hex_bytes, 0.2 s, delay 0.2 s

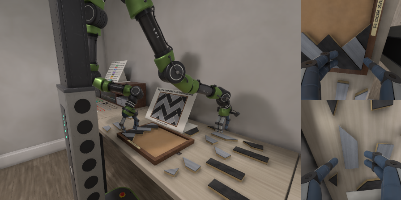R 452 370 831, -1 100 0, -80 -1 -60, 60, tips 0 -39 145, 12 39 146, -12 39 146. L -135 373 845, 3 100 1, -77 3 -64, 59, tips 0 39 146, 12 -38 147, -12 -38 147. Base. Camera 1235, 0 21 98, 100 1 0

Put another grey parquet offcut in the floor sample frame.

80080080080080080085F8008008008008008008008008006166E680684F82C7FD869800800800800800800800800800800800800
